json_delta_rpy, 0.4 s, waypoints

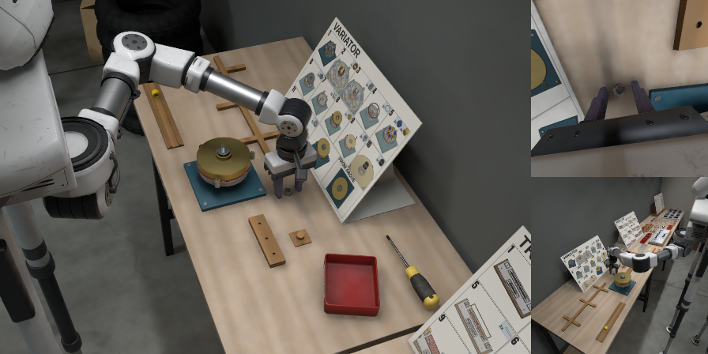R 700 124 854, 0 0 -100, -100 -9 0, 42. Base. Camera 248 -831 1982, 26 64 -72, 93 -36 3

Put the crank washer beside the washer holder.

{"arm": {"position": {"x": -9.7, "y": 7.1, "z": 65.3}}}
